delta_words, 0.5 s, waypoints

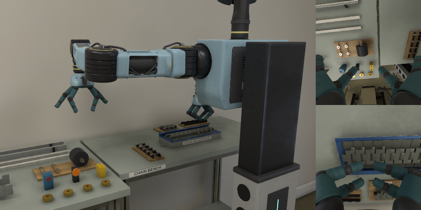R 209 399 1438, 0 100 -1, -86 -1 -51, 15, tips 19 -16 109, 19 16 109, -19 16 109, -19 -16 109. L -281 262 1131, 0 100 0, 90 0 43, 112, tips 19 92 115, 19 -92 115, -19 -32 131, -19 31 132. Base. Camera 483, 0 22 98, 100 -1 0

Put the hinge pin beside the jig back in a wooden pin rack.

R left 7 down 12 away 84 cw 1 open 1t500501499i500501500m500499500r500500500 L right 0t500500500i500500500m500500500r500500500
